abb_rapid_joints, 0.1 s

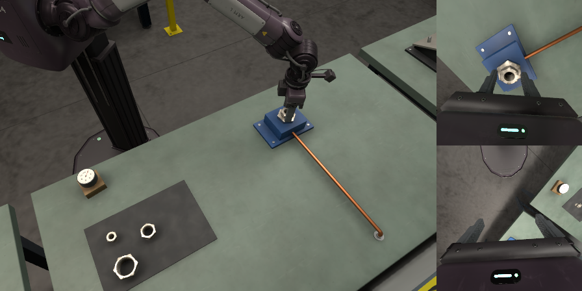R joints 147 8 -103 94 -84 56 172, 375 24 1197, 0 0 -100, 0 100 0, 110. L joints 18 124 -112 70 1 53 5, -45 779 933, 0 0 -100, 96 27 0, 51. Torso joints 699. Base. Camera 598 789 1642, -52 -20 -83, -35 94 0
T_ROB_R: MoveAbsJ [146.9,8.0,-102.6,93.7,-83.8,55.9,172.3], vmax, fine, tool0;
T_ROB_R: g_MoveTo 110.0;
T_ROB_L: MoveAbsJ [17.8,124.4,-111.9,69.5,1.4,52.9,4.8], vmax, fine, tool0;
T_ROB_L: g_MoveTo 50.5;
Set_torso [699.1];
Set_base [0.0,0.0,0.0];

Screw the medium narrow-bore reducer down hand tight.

T_ROB_L: MoveAbsJ [22.3,125.2,-109.7,69.2,-9.7,52.7,22.4], vmax, fine, tool0;
Set_base [0.0,0.1,0.0];
